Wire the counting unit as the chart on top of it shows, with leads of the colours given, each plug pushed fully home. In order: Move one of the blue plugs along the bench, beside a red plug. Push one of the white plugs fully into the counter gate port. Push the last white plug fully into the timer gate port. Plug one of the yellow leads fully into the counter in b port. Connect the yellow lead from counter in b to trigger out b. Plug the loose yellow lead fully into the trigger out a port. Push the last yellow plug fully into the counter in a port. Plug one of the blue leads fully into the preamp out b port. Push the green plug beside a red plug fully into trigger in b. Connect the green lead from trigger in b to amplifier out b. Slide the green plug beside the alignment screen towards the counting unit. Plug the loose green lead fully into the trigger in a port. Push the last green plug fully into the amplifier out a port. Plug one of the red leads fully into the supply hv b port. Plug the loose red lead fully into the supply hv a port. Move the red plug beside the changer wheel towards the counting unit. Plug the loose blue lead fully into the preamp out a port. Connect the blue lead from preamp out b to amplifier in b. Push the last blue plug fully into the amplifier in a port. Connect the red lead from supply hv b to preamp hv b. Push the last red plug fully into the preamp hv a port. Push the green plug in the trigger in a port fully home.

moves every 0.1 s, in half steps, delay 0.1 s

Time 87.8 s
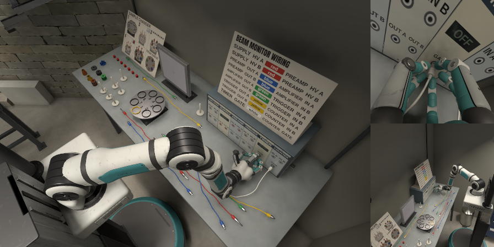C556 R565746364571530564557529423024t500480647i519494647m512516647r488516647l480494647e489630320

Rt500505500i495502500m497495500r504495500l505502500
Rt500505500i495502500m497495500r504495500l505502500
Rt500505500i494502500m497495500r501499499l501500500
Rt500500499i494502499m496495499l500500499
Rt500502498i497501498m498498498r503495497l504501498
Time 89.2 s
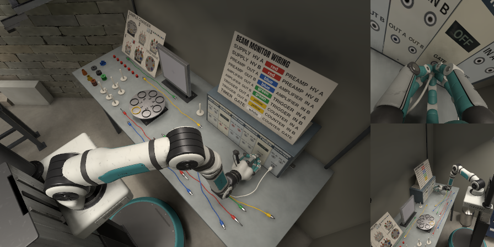C556 R565746364571530564557530423008t500488646i511497647m507509647r493510648l487496647e489631320

R503496503497498503500i479506486m488483486r514480484l522507485
R504498507t500516490i478507485m487482485r515479483l523507484
R507498509t500517489i476507483m486480483r516477481l525508482
R512498511
R512498513
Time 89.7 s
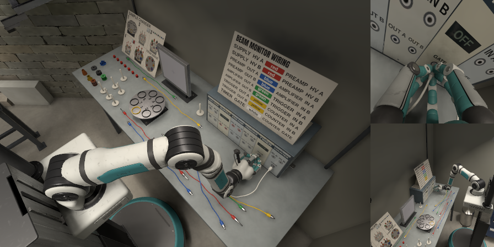C556 R566745364570532564557530423007t500488646i511497646m506509646r493510648l487496647e488629320

R513500515l525508483
R510500512
R510500512
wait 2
R507498509t500514491i480506486m488483486r514480484l522507485
R504498507t500503496i493502493m496494493r505492491l509503492
